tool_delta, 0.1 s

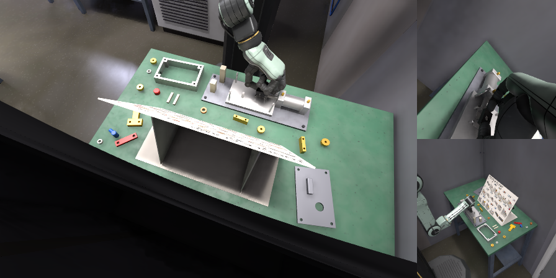R 167 541 408, -7 97 -23, 91 -3 -41, 13, tips 22 34 129, 23 78 131, 8 54 77, -13 51 69. Base. Camera 1405, -1 92 40, 100 1 0

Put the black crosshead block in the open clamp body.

R500500500500500500499t500499500i500501500m500499502r500500502 B500500500
